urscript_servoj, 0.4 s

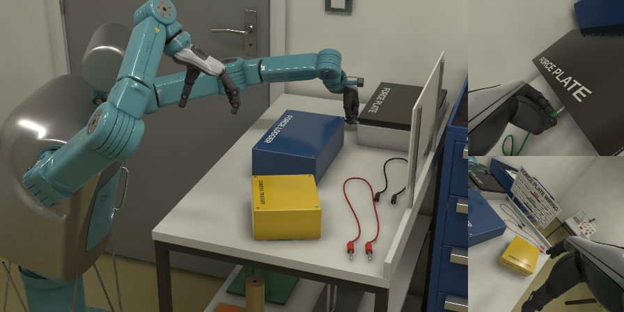R joints 152 28 -65 95 95 -115 69, 493 -119 298, 0 0 -100, 100 0 0, 96, tips 15 -12 123, 21 106 124, 4 106 125. L joints 121 33 -86 40 52 -90 86, 761 467 42, 14 -3 -99, -18 -98 0, 7, tips 17 -36 124, 22 -58 125, 5 -58 125. Torso joints 67. Base. Camera 902 -1639 929, -21 88 -43, 98 22 -2
servoj([2.6537, 0.4832, -1.1424, 1.6605, 1.6503, -2.0113, 1.2015]) # right
rq_move(0) # right
set_thumb([0.015, -0.012, 0.123]) # right
set_index([0.021, 0.106, 0.124]) # right
set_middle([0.004, 0.106, 0.125]) # right
servoj([2.1184, 0.5676, -1.5063, 0.6941, 0.9032, -1.5752, 1.5057]) # left
rq_move(236) # left
set_thumb([0.017, -0.036, 0.124]) # left
set_index([0.022, -0.058, 0.125]) # left
set_middle([0.005, -0.058, 0.125]) # left
set_torso([0.067])
set_base([0.000, 0.000, 0.0000])

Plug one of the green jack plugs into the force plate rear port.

servoj([2.1181, 0.5549, -1.5060, 0.6715, 0.9015, -1.5669, 1.4984]) # left
rq_move(255) # left
set_thumb([0.020, -0.062, 0.113]) # left
set_index([0.020, -0.040, 0.117]) # left
set_middle([0.005, -0.050, 0.121]) # left
